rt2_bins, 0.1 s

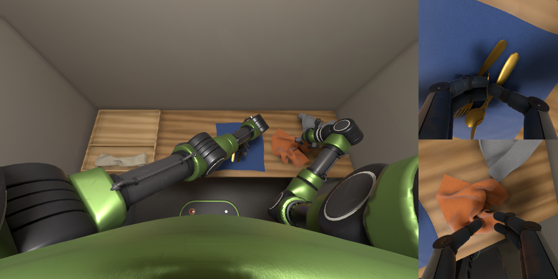R 422 -461 127, 14 -21 -97, -28 -95 16, 18, tips 0 -19 145, 12 17 147, -12 17 147. L 436 -150 14, -3 -5 -100, -23 97 -5, 0, tips 0 7 128, 12 -8 130, -12 -6 128. Base. Head 0 66. Camera 92 -3 918, 41 0 -91, 0 -100 0

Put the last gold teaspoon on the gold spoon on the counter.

0 128 128 128 128 128 128 218 128 128 128 128 128 128 128 128 128 128 128 128 128 128 128 255 128 128 128 128 128 128 128 128 128 128 128 128 128 128
